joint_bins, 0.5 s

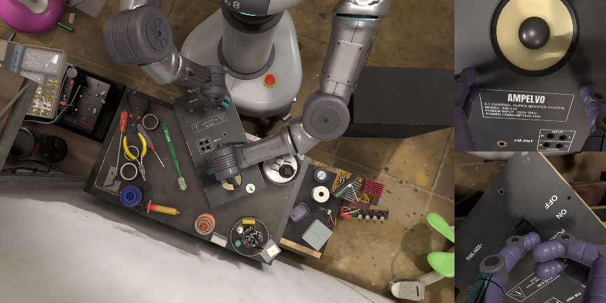R joints 96 -12 31 101 -96 -30 23, 234 -10 48, 0 0 -100, 0 100 0, 0, tips 0 2 95, 8 7 72, -8 7 72. L joints 63 15 88 62 70 70 2, 380 80 45, 0 0 -100, 66 -75 0, 78, tips 0 45 96, 8 -44 97, -8 -44 97. Torso joints 67. Camera 417 100 989, -8 -3 -100, -36 93 0

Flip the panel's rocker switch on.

127 133 134 129 127 122 125 0 128 126 129 128 128 128 128 128 128 130 130 128 132 128 130 130 240 128 128 128 128 128 128 128 128 128 125
